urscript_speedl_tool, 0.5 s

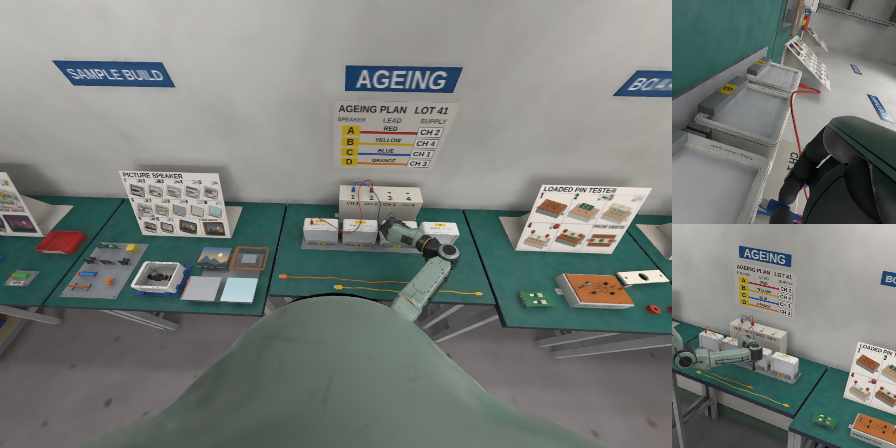R 232 757 546, -5 36 93, -99 -10 -2, 0, tips 24 41 129, 25 66 131, 9 54 75, -14 51 67. Base. Camera 1676, 0 81 58, 100 0 0

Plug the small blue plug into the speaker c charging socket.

speedl(in_tool([0.005, -0.001, 0.003, 0.00, 0.00, 0.00]), a=5)
rq_move(254)
set_thumb([0.000, 0.000, 0.000])
set_index([0.000, 0.000, 0.000])
set_middle([0.000, 0.000, 0.000])
set_ring([0.000, 0.000, 0.000])
set_base([0.000, 0.000, 0.000])
